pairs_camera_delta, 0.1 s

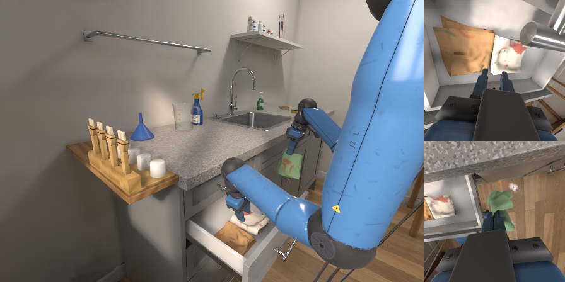R 376 52 952, -16 89 43, 66 -23 71, 6. L 117 268 729, 23 81 55, 62 -55 56, 29. Base. Camera 1199, 1 -95 -31

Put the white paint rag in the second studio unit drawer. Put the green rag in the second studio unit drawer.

R: position x=-8 y=+22 z=+3 rotation rx=-0.3 ry=+0.6 rz=-2.2 grip=-2 | L: position x=-7 y=-5 z=-15 rotation rx=-1.3 ry=-0.6 rz=+1.9 | base forward=+0 left=+0 turn_left=+0.0
